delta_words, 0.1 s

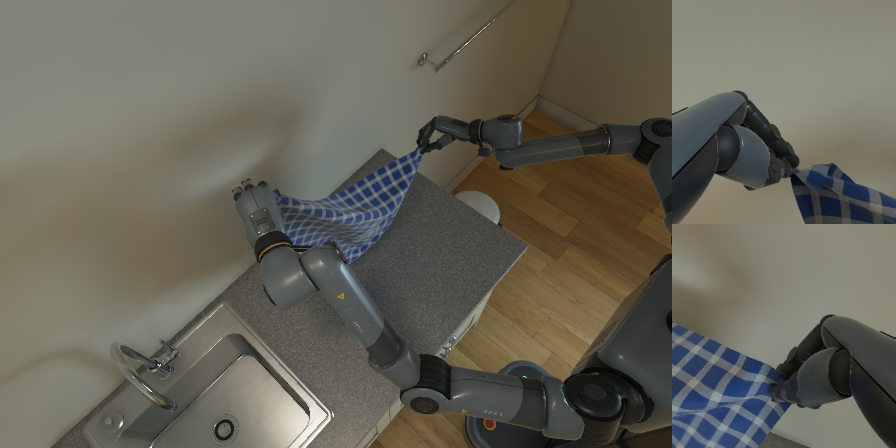R 131 1013 822, -64 76 -7, -63 -48 61, 0, tips 15 41 125, 24 51 125, 6 53 126, -13 47 121. L -226 718 499, -34 61 71, 26 79 -55, 0, tips 13 -43 123, 23 -46 124, 6 -50 126, -13 -47 121. Camera 2276, -9 86 50, 99 11 0

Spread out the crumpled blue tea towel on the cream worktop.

R left 14 up 39 away 34 tipaway 7 cw 2 tipright 3t507538481i498479490m500486493r500500500 L left 35 down 31 away 2 tipaway 1 ccw 8 tipleft 2t509468483i499518491m500512493r500500500
